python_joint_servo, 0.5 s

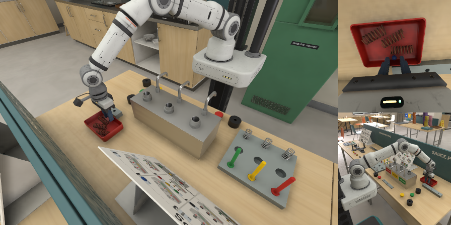R joints 20 63 68 0 49 -20, 696 -232 36, 0 1 -100, 0 -100 -1, 28. Torso joints 580. Base. Camera 903 322 556, -55 -46 -70, -63 78 -2
arm.servo_j([0.352, 1.107, 1.187, 0.007, 0.852, -0.356])
arm.gripper.move(0.028)
torso.move(0.580)
base.move(0.000, 0.000, 0.000)

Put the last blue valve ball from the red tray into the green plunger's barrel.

arm.servo_j([0.352, 1.140, 1.176, 0.007, 0.828, -0.356])
